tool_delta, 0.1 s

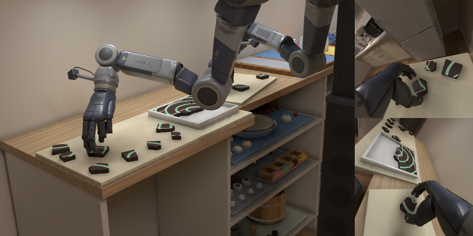R 144 487 1695, -2 100 0, -92 -2 -39, 55, tips 15 12 124, 24 82 126, 7 82 126, -10 40 66, -21 39 60. L -235 487 1184, 0 100 -2, 19 2 98, 55, tips 15 -11 125, 24 -82 126, 6 -82 125, -10 -40 66, -21 -39 59. Base. Camera 532, -1 34 94, 100 4 0

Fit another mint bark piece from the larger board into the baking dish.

R500500500500500500501t500499500i500500500m500500500r500500501l500500500 L500499505500500500499t500500500i500500500m500500500r500500500l500500500 B500500500
